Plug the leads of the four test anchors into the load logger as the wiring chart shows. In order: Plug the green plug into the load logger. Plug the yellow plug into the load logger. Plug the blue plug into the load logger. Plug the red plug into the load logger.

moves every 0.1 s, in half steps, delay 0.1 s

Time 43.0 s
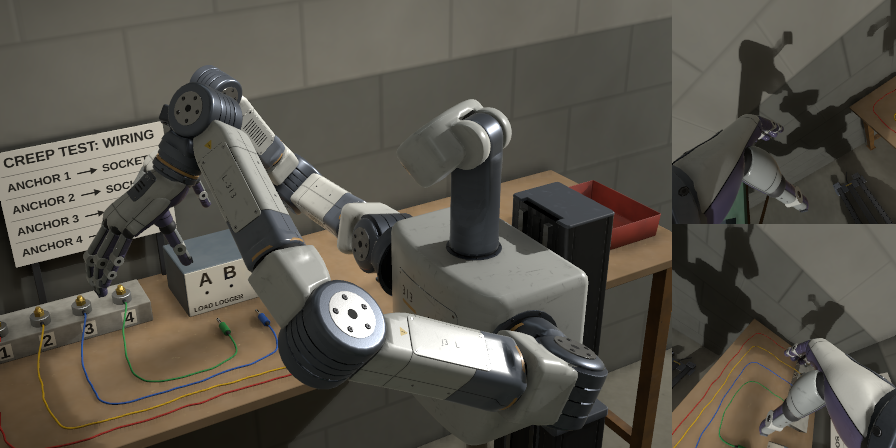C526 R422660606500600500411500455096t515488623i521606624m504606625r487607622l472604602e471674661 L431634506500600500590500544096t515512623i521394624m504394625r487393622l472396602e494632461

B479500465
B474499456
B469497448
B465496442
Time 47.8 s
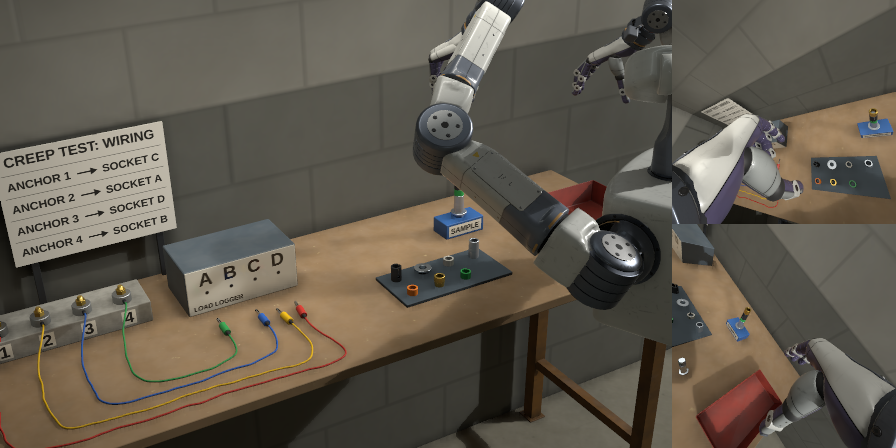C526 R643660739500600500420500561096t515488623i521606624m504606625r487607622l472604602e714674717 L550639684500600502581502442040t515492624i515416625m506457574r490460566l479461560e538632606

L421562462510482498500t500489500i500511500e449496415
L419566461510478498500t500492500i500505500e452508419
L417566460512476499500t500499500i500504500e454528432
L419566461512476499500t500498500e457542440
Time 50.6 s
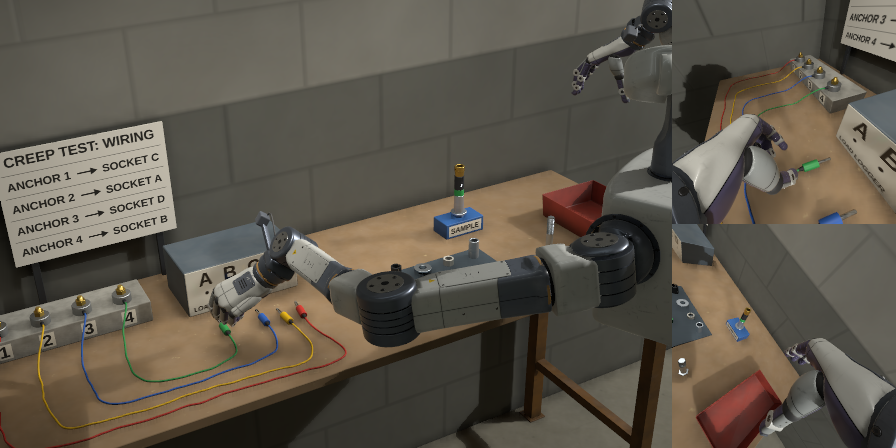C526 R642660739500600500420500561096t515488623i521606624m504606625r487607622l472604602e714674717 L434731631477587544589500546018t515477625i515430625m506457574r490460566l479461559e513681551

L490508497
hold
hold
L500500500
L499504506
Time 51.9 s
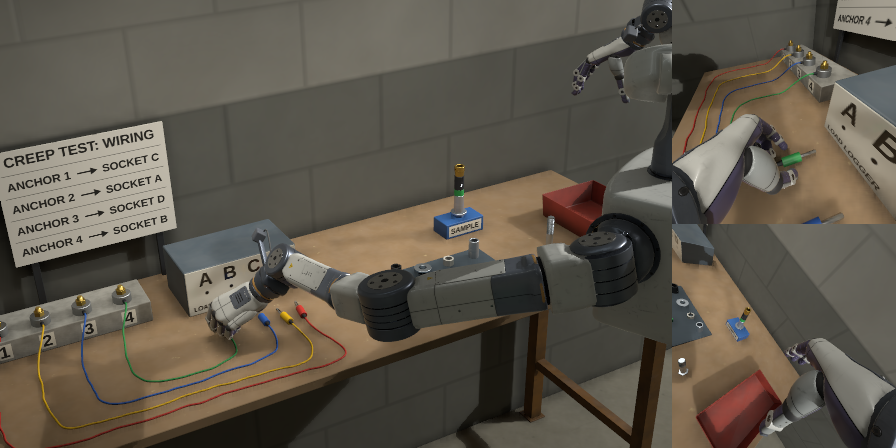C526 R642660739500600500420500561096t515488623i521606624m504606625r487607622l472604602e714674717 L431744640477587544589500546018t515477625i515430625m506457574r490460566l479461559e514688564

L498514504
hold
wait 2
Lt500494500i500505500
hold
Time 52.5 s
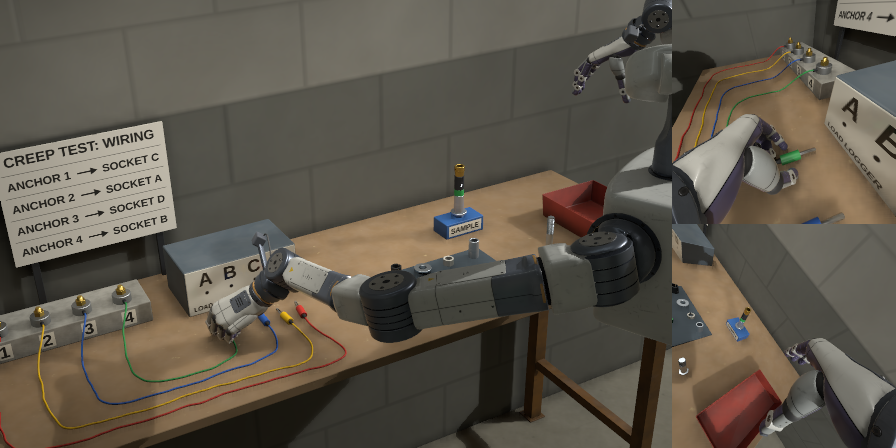C526 R643660739500600500420500561096t515488623i521606624m504606625r487607622l472604602e714674717 L431746640477586545589500546018t515476624i515430625m506457574r490460566l479461559e514689565

Li499505500
L498510499t499494500i500506500
Li500506500
Lt499495500i501506500
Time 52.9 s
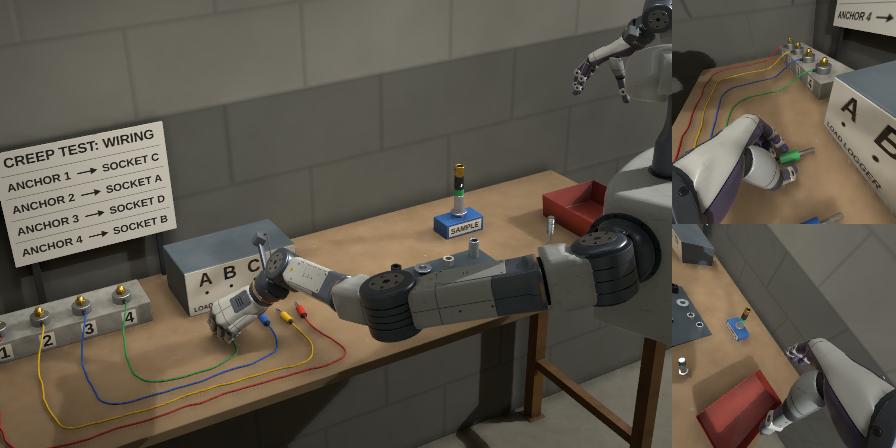C526 R643660739500600500420500561096t515488623i521606624m504606625r487607622l472604602e714674717 L431746641477586545589500546010t516471625i515435626m506457574r490460566l479461559e514689565

Lt499494499i501508499
Lt498493499i500507499
Lt498495498i500505498
Lt500487496i502513496m500500498r500500498l500500498
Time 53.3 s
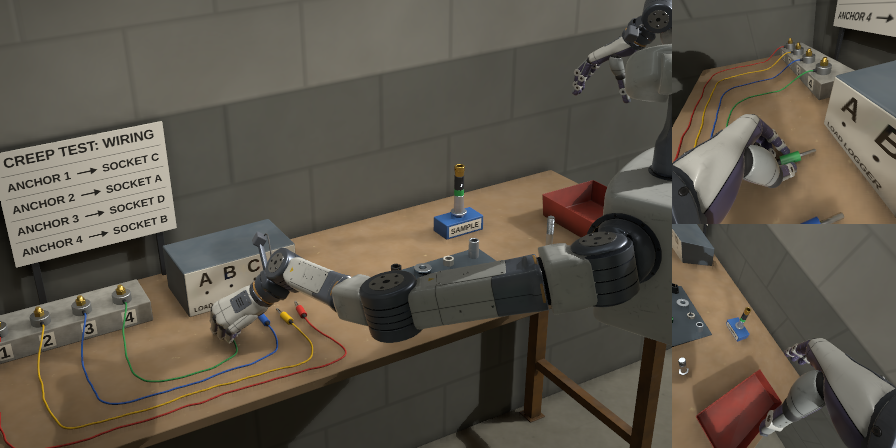C526 R643660739500600500420500561096t515488623i521606624m504606625r487607622l472604602e714674717 L431746641477586545589500546004t517468625i516440626m506457574r490460566l479461559e514689565

L499512497t501480493i504520492m500500497r500500497
Lt501477491i504521491m500500497l501500497
Li503521491m500500497r500500497
L498504499m500500497r500500497l501499498
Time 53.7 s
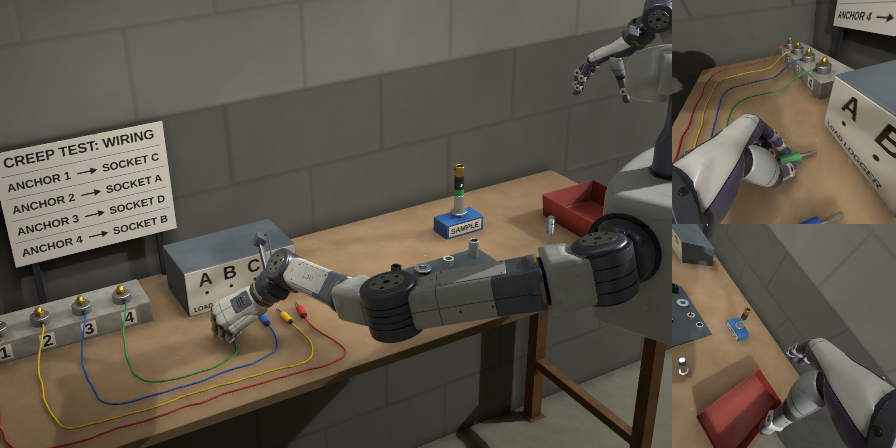C526 R643660739500600500420500561096t515488623i521606624m504606625r487607622l472604602e714674717 L431746640477586545589500546003t517467625i518442626m506456572r490460564l479461558e514689565

L500492500m500500497r500500497l500500498
L503472504e496482494
L510446512t504481494i497518492m500500497r500500497l500500498e494470495
L524442524500498500500t507488497i496512495m500500497l500499498e495472502
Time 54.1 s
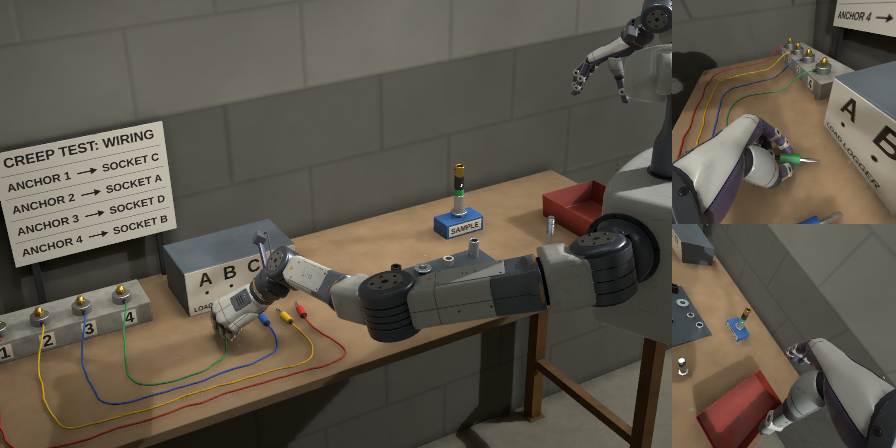C526 R642660739500600500420500561096t515488623i521606624m504606625r487607622l472604602e714674717 L431744641477587544589500546001t512465624i522443626m506456568r490460561l479460555e514688565

L537460537t508490498i498510497m500500497r500499497l500499498e498480508
L536482543t506487496m500500497l500499498
L526494542t502488496i501508497m500499498
L514500534i501510497m500499498r499499499l500499499
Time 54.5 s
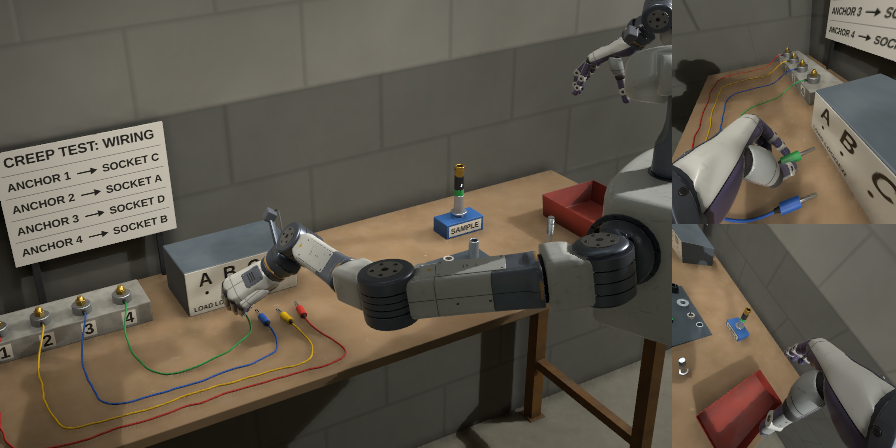C526 R643660739500600500420500561096t515488623i521606624m504606625r487607622l472604602e714674717 L438735647476587544588500547003t518467625i516442626m506456565r491459557l478459552e513684567

L503500524t500490497
L498500513i502511496r499499499
hold
hold
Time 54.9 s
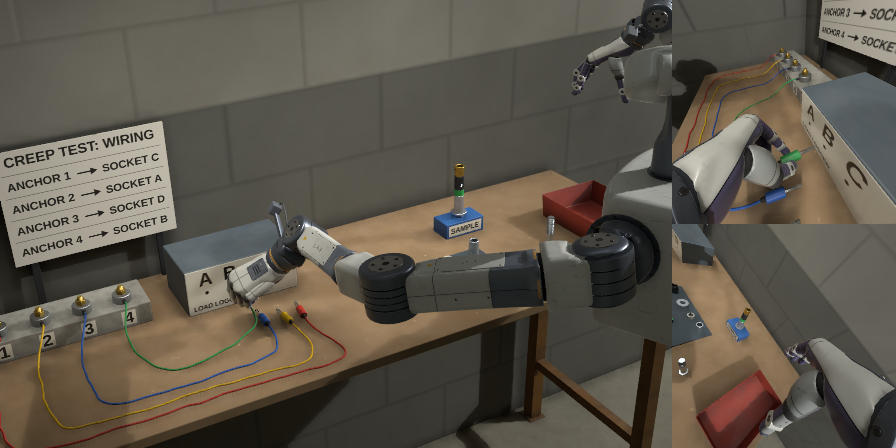C526 R643660739500600500420500561096t515488623i521606624m504606625r487607622l472604602e714674717 L439735653477587544588500547003t519466624i516441626m506455563r490458556l478458551e514684571

L500500500
Lt499490497r500499499
L500500504
L503502511
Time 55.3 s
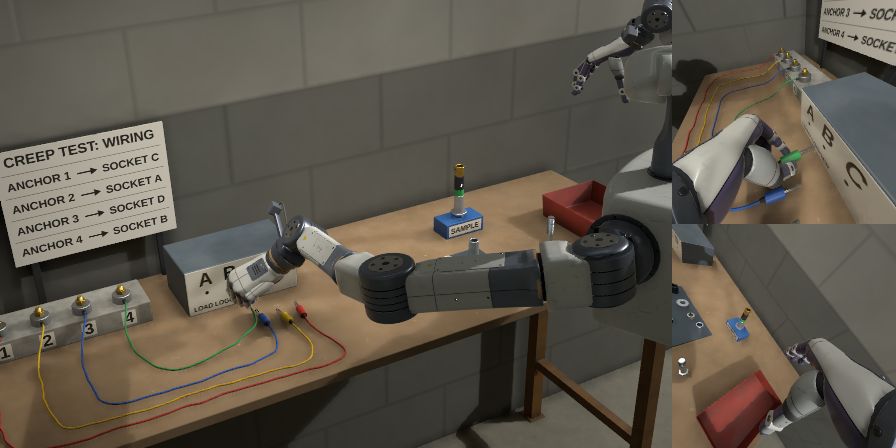C526 R642660739500600500420500561096t515488623i521606624m504606625r487607622l472604602e714674717 L439735653477587544589500547003t518467624i516441626m506455563r490458556l478458551e514684572

L503502513
L498502513
L495500511
L495500511
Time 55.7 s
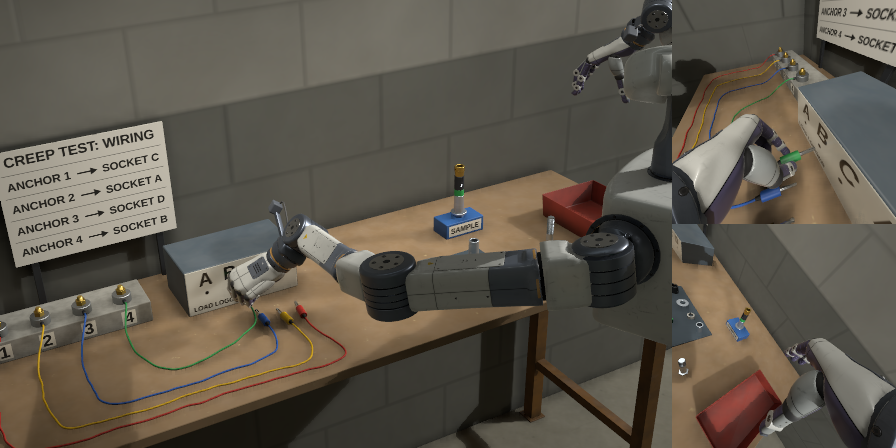C526 R642660739500600500420500561096t515488623i521606624m504606625r487607622l472604602e714674717 L439736655477587544589500547003t517467624i516441626m506455563r490457556l478458551e515684574

L494500512
L492500512
L489500512
L489500512
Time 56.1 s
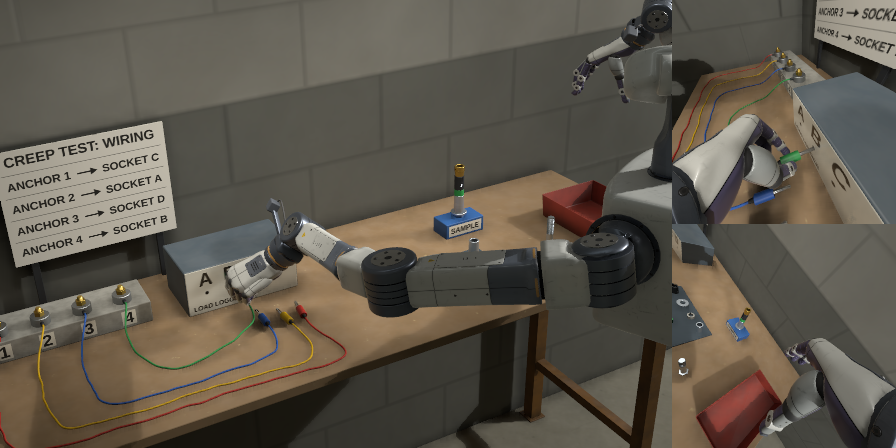C526 R642660739500600500420500561096t515488623i521606624m504606625r487607622l472604602e714674717 L438736658477587544588500547003t518467624i516441626m506455563r490457556l478458551e516684578

L491500509
hold
L498500504t501487497i502513496
Lt501485496i502515495
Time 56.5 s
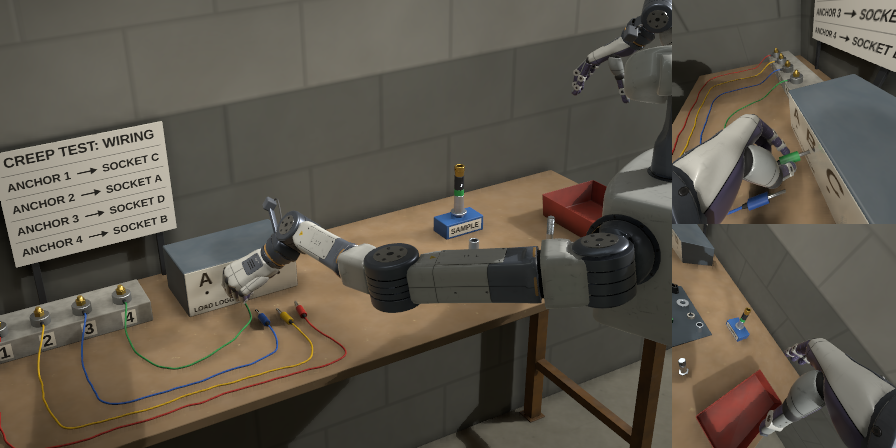C526 R643660739500600500420500561096t515488623i521606624m504606625r487607622l472604602e714674717 L436736659477587544588500547003t516467624i516441626m506455563r490457556l478458551e516685581

Lt502483495i503517494
Lt503478492i504522491
L499500506t505468485i507532483m500500501r500500501
L498500508t505464482i507536480
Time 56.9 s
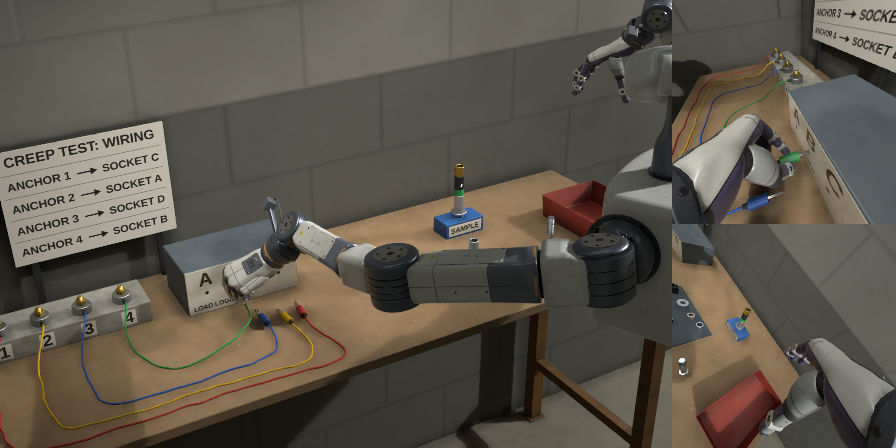C526 R643660739500600500420500561096t515488623i521606624m504606625r487607622l472604602e714674717 L436736659477587544588500547003t516466625i516442626m506455563r490457556l478458551e517685581

L499500511t505463481i507536479
Lr500499499
L500500509t506464482m500500499
hold
